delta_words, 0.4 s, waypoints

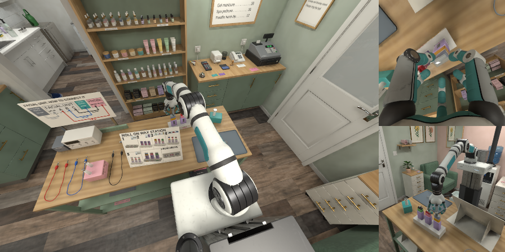R -144 779 744, 0 100 1, -31 -1 95, 55, tips 0 -35 147, 34 -11 147, 20 29 147, -21 29 146, -34 -11 147. Base. Head -14 53. Camera 1002, 0 80 60, 100 0 0

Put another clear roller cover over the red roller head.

R right 133 down 27 near 82 tipaway 0 close 1i500500500m500500500r500500500l500501500 B500500500
